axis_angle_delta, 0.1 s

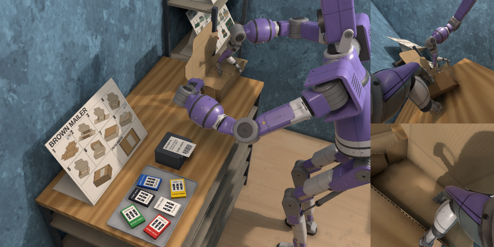R 555 -228 861, -40 -2 -91, 91 5 -40, 96, tips 15 -8 123, 21 105 124, 4 106 125, -12 107 122. L 589 98 942, 5 -44 -90, -11 89 -44, 55, tips 15 -12 125, 21 -82 125, 4 -81 125, -13 -82 122. Base. Camera 67 1389 2067, 30 -66 -68, -91 -41 0

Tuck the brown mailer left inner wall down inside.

right position: -0.1 -0.1 -0.6; rotation: 0.02 1.00 -0.01 1.3; thumb: 0.0 0.0 0.1; index: 0.0 0.0 -0.1; middle: 0.0 1.1 -0.2; ring: 0.0 -0.1 0.0
left position: 0.0 -1.9 -0.5; rotation: -0.84 -0.07 -0.53 2.0; gripper: 5.5; thumb: 0.0 0.1 0.0; index: 0.0 0.0 0.0; middle: 0.0 0.0 0.0; ring: 0.0 0.0 0.0
base: 0.0 0.0 0.0
